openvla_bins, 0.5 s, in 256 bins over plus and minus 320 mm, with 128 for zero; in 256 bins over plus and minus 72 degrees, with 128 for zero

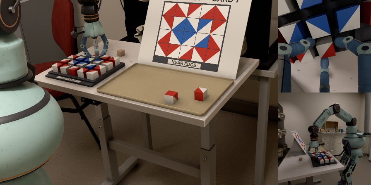R -177 -154 1561, 8 90 43, -19 -41 89, 43, tips 0 -29 147, 26 15 146, -26 15 147. Base. Camera 1312, -9 -89 -45

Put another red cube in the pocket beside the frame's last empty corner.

131 119 119 128 127 128 80 128 128 128 128 128 128 128 128 128 128 128 128
